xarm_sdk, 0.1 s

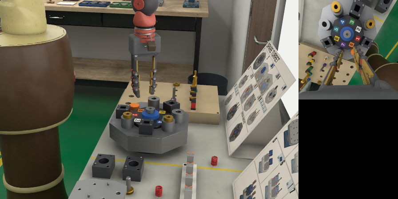R 403 -343 113, 0 -1 -100, -100 -4 0, 38. Base. Camera 119 -1421 572, 25 88 -41, 96 -26 2
arm.set_servo_cartesian([402.9, -343.0, 113.4, -179.8, -0.4, -87.6])
arm.set_gripper_position(247)
base.move(0.0, 0.0, 0.0)

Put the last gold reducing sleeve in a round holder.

arm.set_servo_cartesian([442.9, -289.9, 113.7, -179.5, 0.1, -87.6])
base.move(0.0, 0.1, 0.0)
